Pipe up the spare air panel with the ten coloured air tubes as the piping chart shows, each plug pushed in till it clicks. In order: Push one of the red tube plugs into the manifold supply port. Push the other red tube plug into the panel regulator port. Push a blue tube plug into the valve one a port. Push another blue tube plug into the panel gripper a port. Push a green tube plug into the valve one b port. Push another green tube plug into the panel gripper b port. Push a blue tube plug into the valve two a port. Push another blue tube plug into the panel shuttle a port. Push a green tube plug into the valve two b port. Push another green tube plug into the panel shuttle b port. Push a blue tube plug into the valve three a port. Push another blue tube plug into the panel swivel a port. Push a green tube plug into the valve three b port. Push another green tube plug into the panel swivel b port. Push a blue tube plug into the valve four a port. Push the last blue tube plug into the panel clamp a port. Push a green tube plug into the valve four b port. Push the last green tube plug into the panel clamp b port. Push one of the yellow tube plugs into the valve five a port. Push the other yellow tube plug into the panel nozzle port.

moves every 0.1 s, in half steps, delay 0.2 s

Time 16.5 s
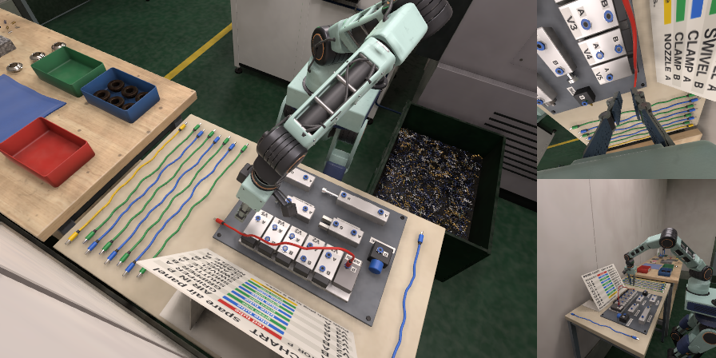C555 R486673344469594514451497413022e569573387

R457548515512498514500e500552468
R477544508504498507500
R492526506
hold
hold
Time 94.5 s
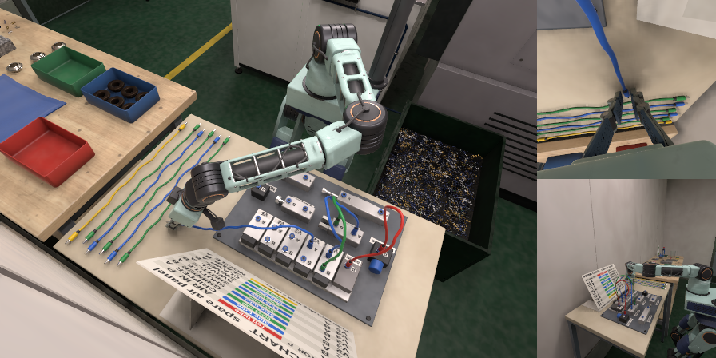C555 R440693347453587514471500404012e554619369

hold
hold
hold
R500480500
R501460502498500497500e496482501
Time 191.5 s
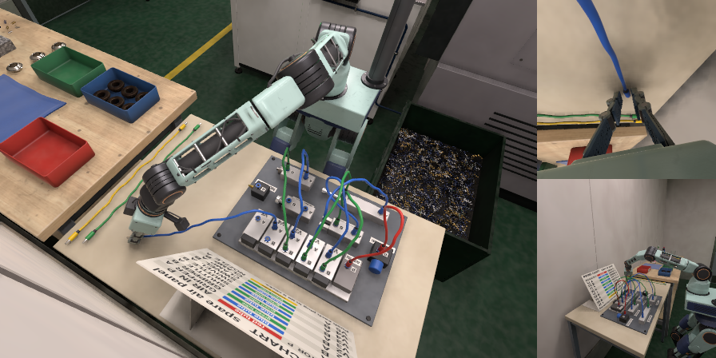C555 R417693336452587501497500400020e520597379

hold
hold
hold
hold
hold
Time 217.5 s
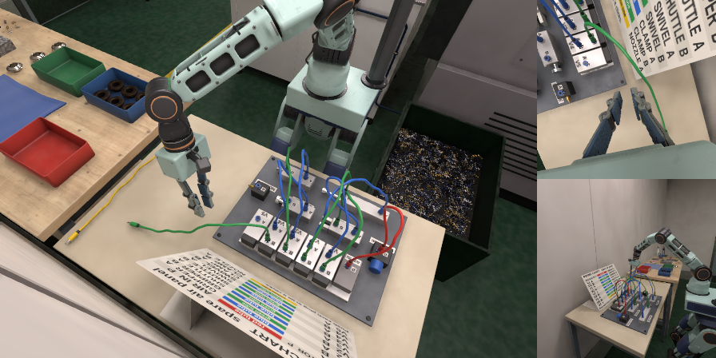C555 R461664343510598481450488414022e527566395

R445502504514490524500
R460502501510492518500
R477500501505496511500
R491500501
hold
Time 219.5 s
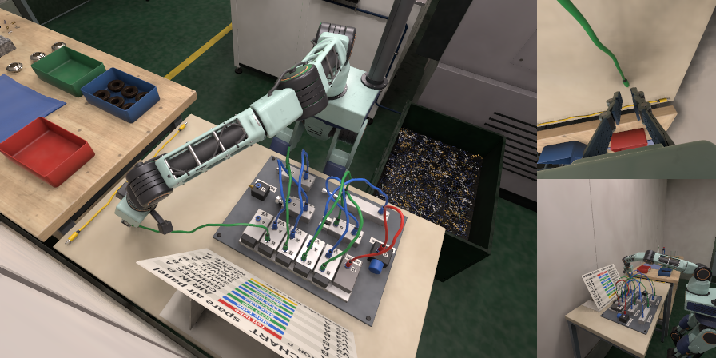C555 R415685345455587521458500409022e520604377

R498504501
R497518499501496497500
R494534499499490496500
R493540500499492496500
R494532502499496498500
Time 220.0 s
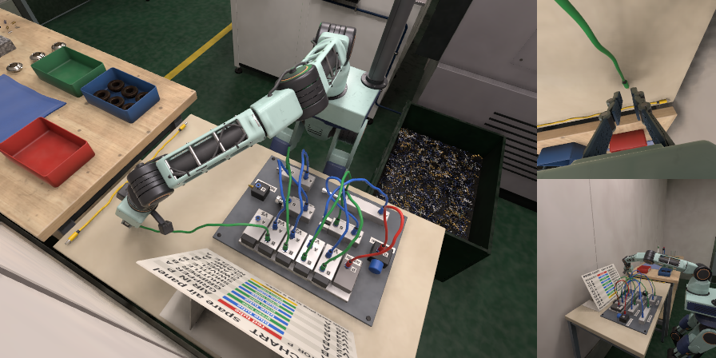C555 R414687345455587520460500408022e518605377

R496518501
R498506501
hold
R502500499500500500478
hold
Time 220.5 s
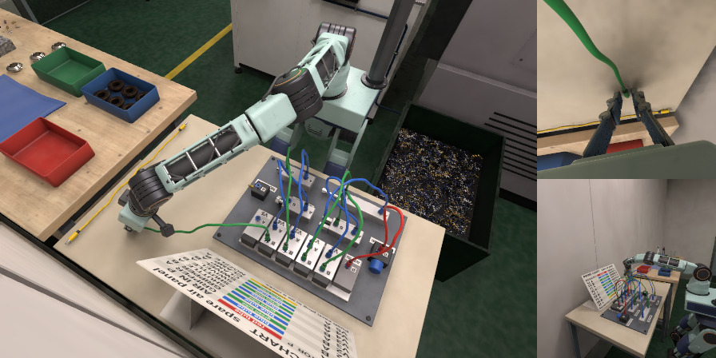C555 R413693345456588518463500407022e517606377

hold
hold
hold
hold
hold
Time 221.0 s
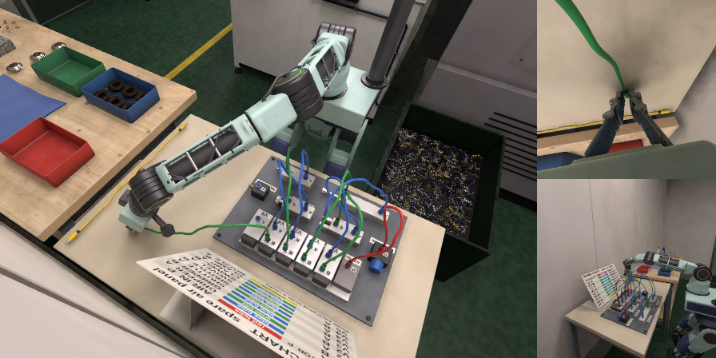C555 R413693345456588518463500407011e517606377

hold
R499480503499500498500
R499460503497500495500e499478506
R505444504495500489500
R511440502493502483500
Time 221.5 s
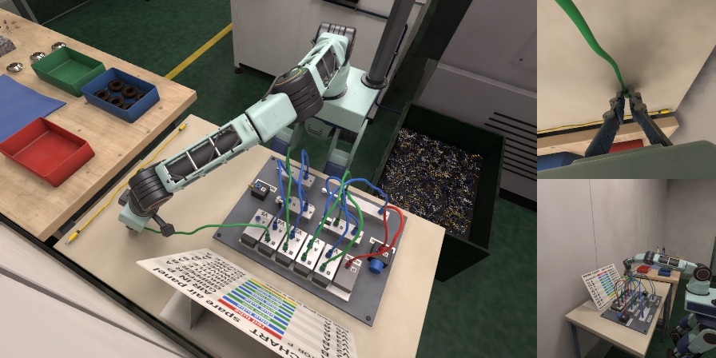C555 R413689345457589517463500407011e517604378

R512448504492502481500
R508460504493502486500
R504480502496502491500
hold
hold
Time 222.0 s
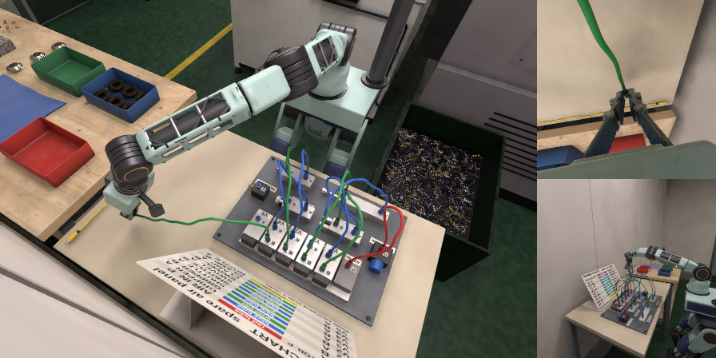C555 R416677346468594512462499408011e512595383

hold
hold
R523492506496500493500
R551484511492500484500
R574474517488502475500
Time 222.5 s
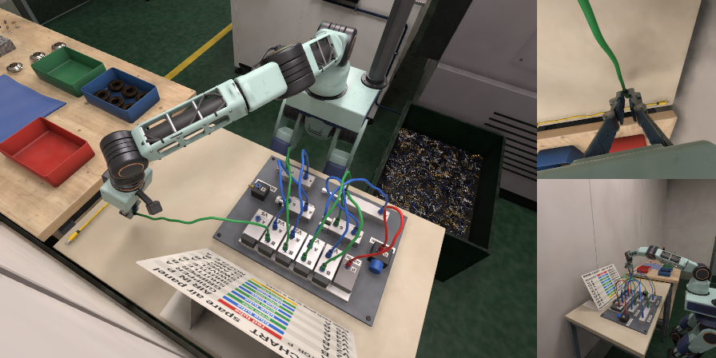C555 R417677346471595511461499408011e513594383

R584474521486504468500
R587476521485504467500e513440530
R588476523487504466500e511446531
R585478522487502466500e505452533
R583478523487502466500
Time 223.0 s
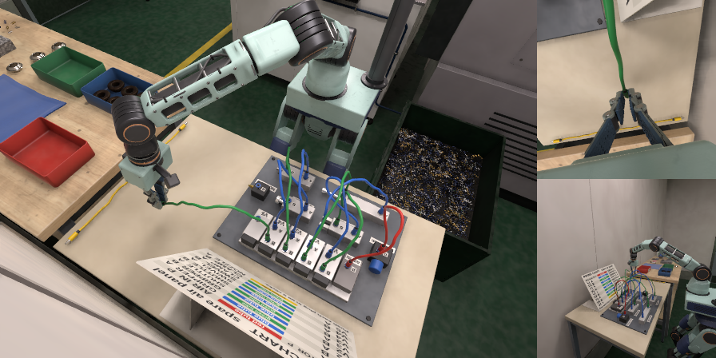C555 R442669352500600497458497409011e518576390

R583482523485504464500
R583484523484504465500
R585488522485502467500
R591490521485502467500e502472528
R594494521487502466500
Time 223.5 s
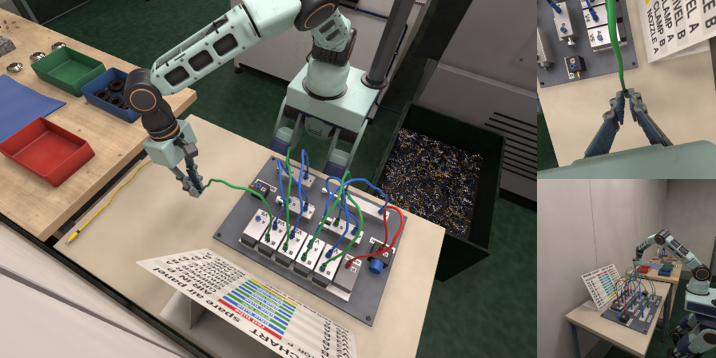C555 R463665357526595483455497411011e519564401

R598496523488502467500
R600500527487502470500
R601502528488502472500
R596504524490502475500e512482518
R596508520490502478500e512486511
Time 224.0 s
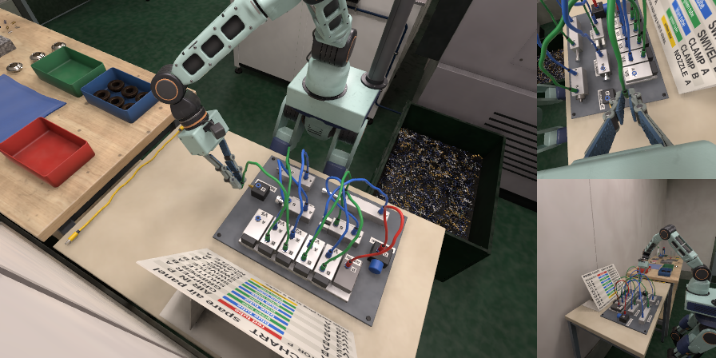C555 R489664364550581471452498412011e521556409

R592516508492502481500
R584522496494500484500
R568530486
R551534480
R530532484500500500500
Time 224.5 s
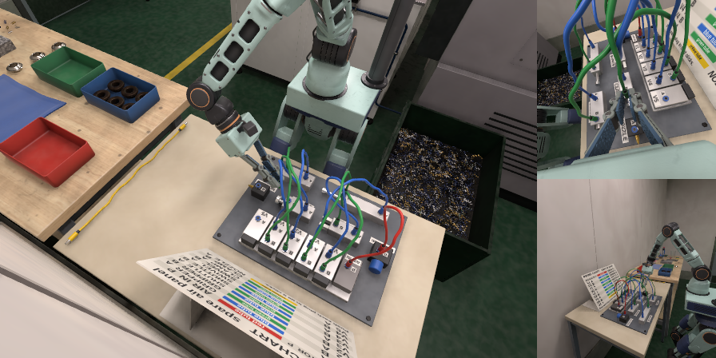C555 R514670364562571465451500413011e525554410

R511526495
R500514500
hold
hold
hold
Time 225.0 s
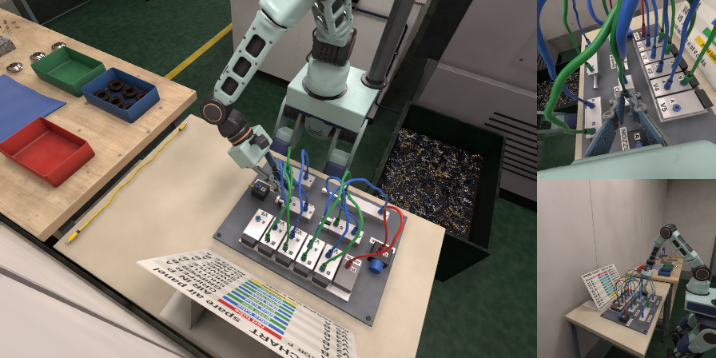C555 R516675363562571465451500413011e524556407

hold
R501510502498500497500
R501520502495500496500
R498528501e485522481
R500530500499500498500e491522480
R500530500
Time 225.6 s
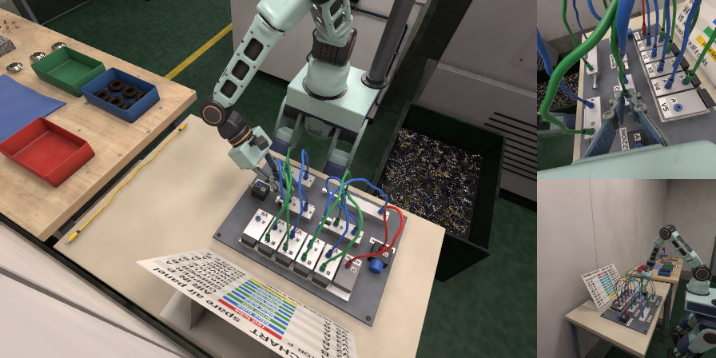C555 R516678363563569464451499413011e522559405

R500532500
R500528500
R500520500
R500510500
R500502500
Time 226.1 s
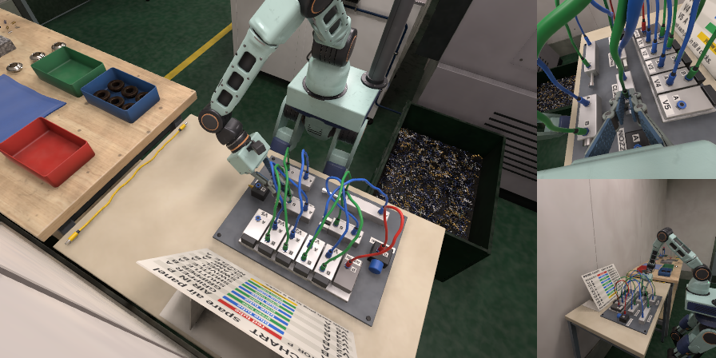C555 R516681363565566462451498413011e519562402

R500500500
hold
hold
R498500501501500502514
R498500501501500502511
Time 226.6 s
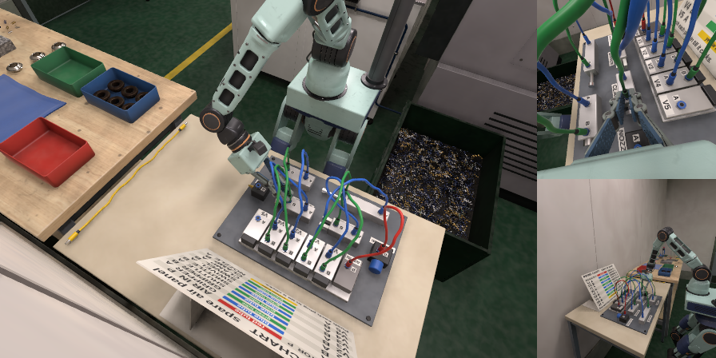C555 R517681363564568463451499413011e520561403

hold
hold
hold
hold
R484478508
R465460519503502501500
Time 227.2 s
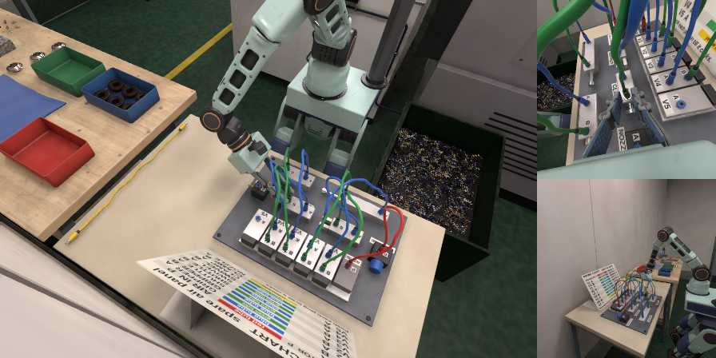C555 R516681363563569464451499413022e521561403

R450456534511508502500
R446464541521516505500e515478522
R449476539526520507500
R454484536529520507500
R452488537532520508500
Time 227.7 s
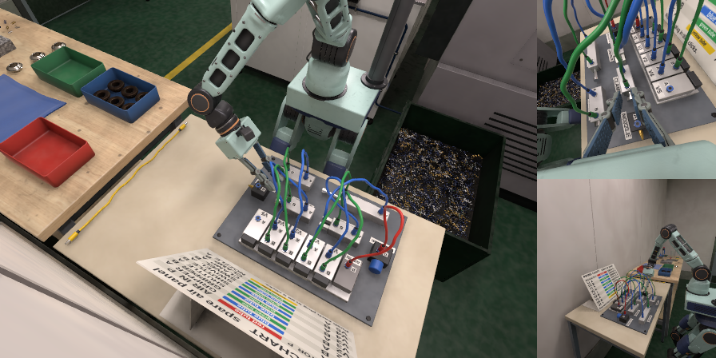C555 R505672370558574466444506418022e523555410

R454488536529520507500
R454488536529522507500
R452488537532522508500e514500493
R454490539532522508500e513504487
R455492537532520508500e509508484
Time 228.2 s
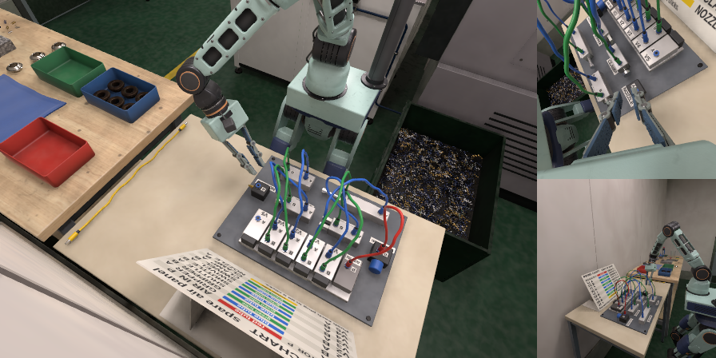C555 R492669381547585478427523435022e527553411

R454496539532520508500e504512481
R452498537530520509500e499516477
R454500539530522509500e495520475
R451500542532522508500e493524471
R450502541529520507500e489530469
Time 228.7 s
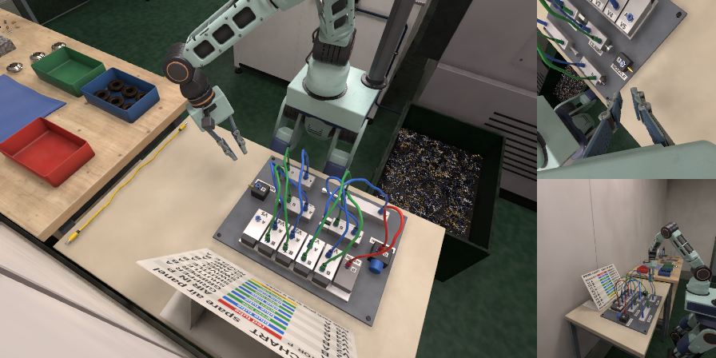C555 R479667391538593495415532459022e527556405

R449504539530520509500
R450506541530522509500
R450508541530522509500
R449510542532522508500
R448510540532522508500e470556467
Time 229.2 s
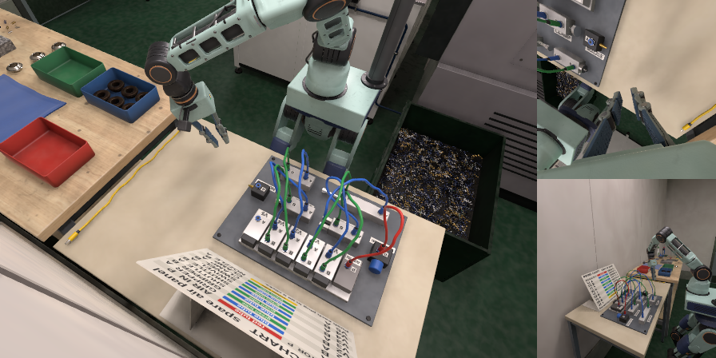C555 R465668403532594514407534487022e523565397

R446510541530520509500e465558470
R444510542530522509500e462558475
R446512541530522509500e458560480
R447514543530520509500e454564485
R449518542529520507500e451568492
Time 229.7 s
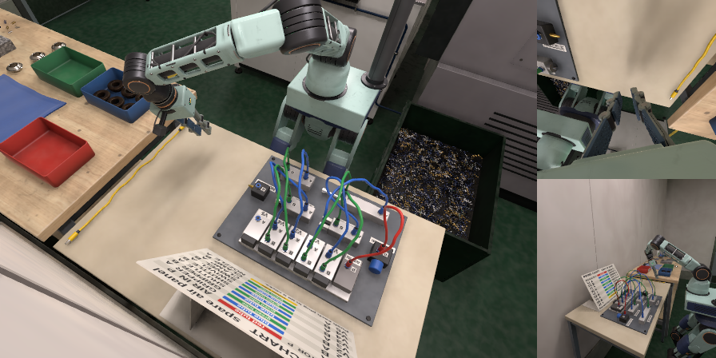C555 R450671415531589534405527516022e512581390

R444522542530522509500
R442526546530522509500
R441526549530520509500
R446530549529520507500
R454536546526518507500
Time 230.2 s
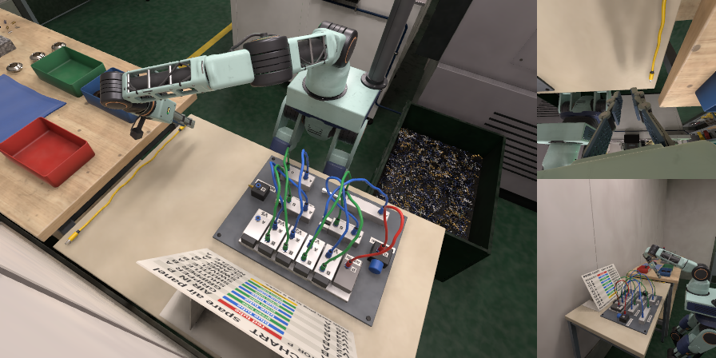C555 R435676428534579552409512541022e497601391

R470542537518512505500
R488540525508506504500e484542506
R499526513502502503500e498522497
hold
hold
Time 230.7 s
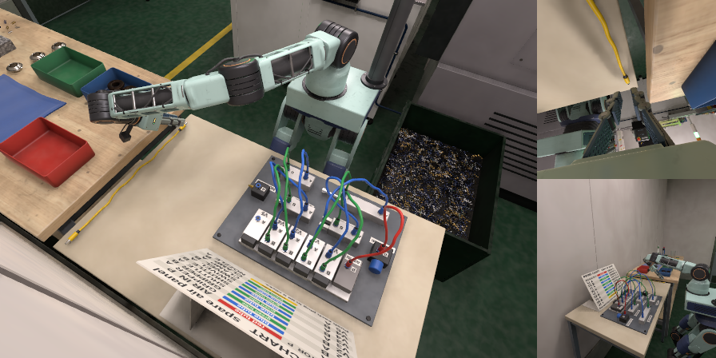C555 R427686438538570560415500553022e487615396

hold
R501518504498494501500
R501536512498490501500
R503538512498492501500
R502530511
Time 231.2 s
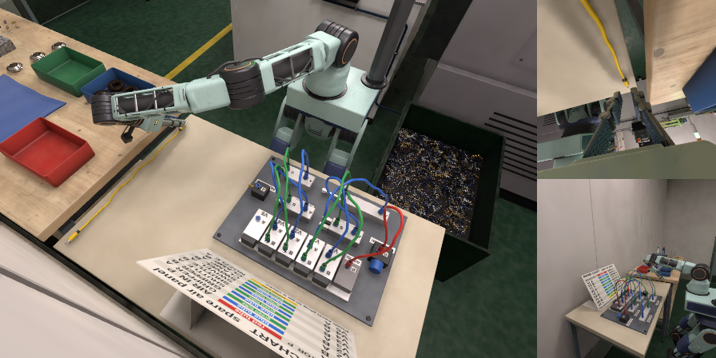C555 R427689439535571561413500550022e489615395

R501518504
hold
R500500500
R500500500500498500478
R500500500
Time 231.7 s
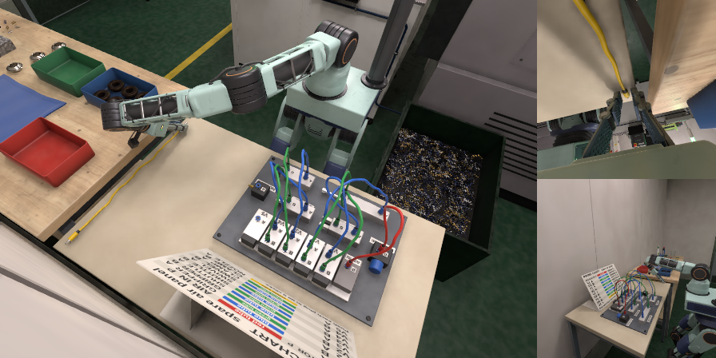C555 R427694440534572561412500548022e489616394

hold
hold
hold
hold
hold
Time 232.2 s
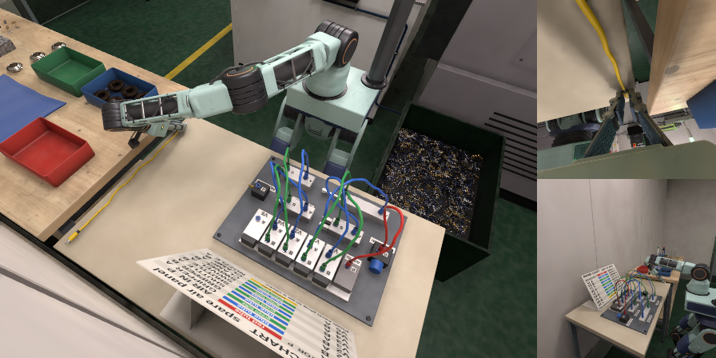C555 R427694440533572562412500547011e489616394

hold
R500482500
R503464501497500502500
R507450507490500507500
R512444514486500507500e526436492
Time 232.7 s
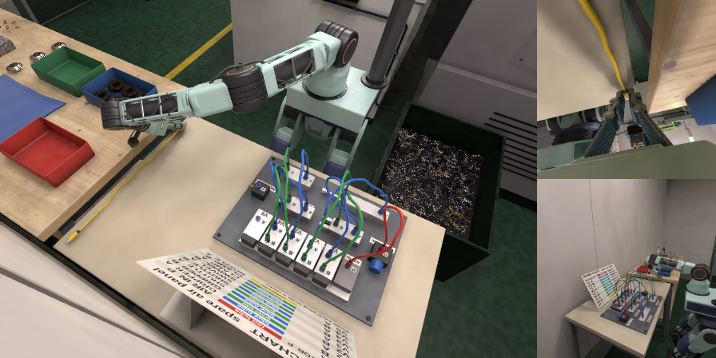C555 R428689440532573560412500547011e490613394

R510452518486502507500e522444497
R506464513487502506500
R503480508
hold
hold
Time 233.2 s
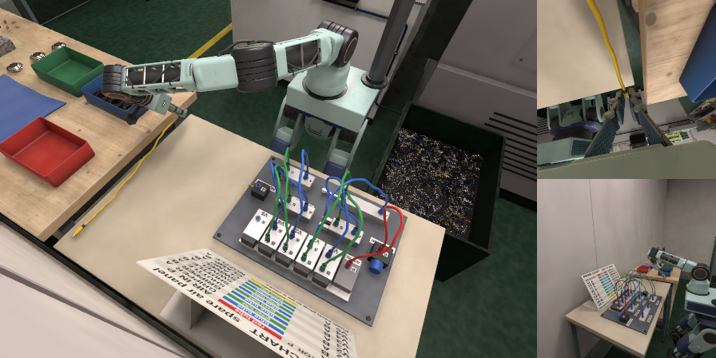C555 R430680444528581552412500548011e495599393

hold
R513494494491494501500
R527490487481488501500
R539484479474484498500
R544482475471482496500
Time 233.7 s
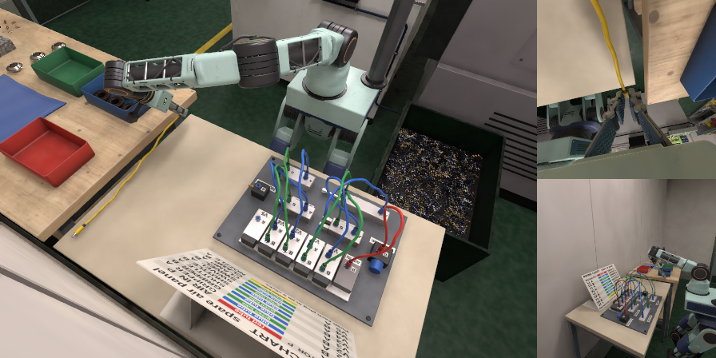C555 R432679442526584548410503544011e498594392

R544480473469480497500e545424513
R545480470467480498500e544428519
R544480465467480498500
R544480465469480497500
R545480460469480497500
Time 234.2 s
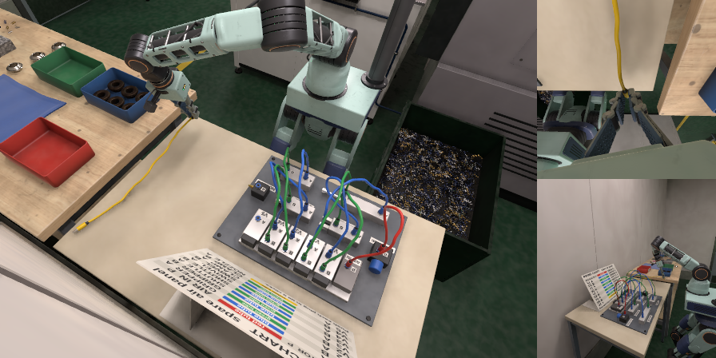C555 R444674434521594526404515524011e510574397

R546478457469482497500
R545480453466482496500e532446541
R547482444466480496500
R546484440466480496500
R544484437469480497500
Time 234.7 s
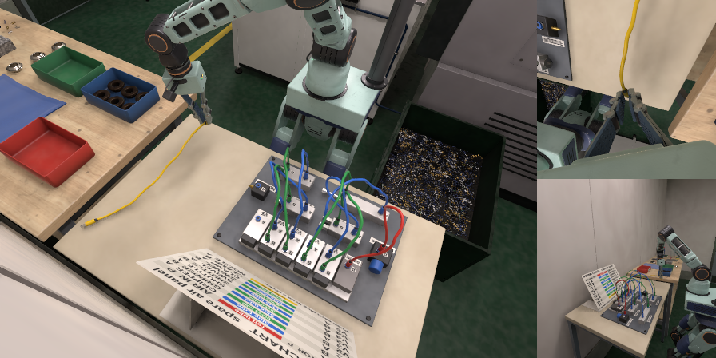C555 R457668420520598500402520500011e520558408

R545484434467480498500
R544484429466480496500e517474532
R543488428466480496500e511482524
R542494423466480496500e503488519
R540496423467480498500e500492514
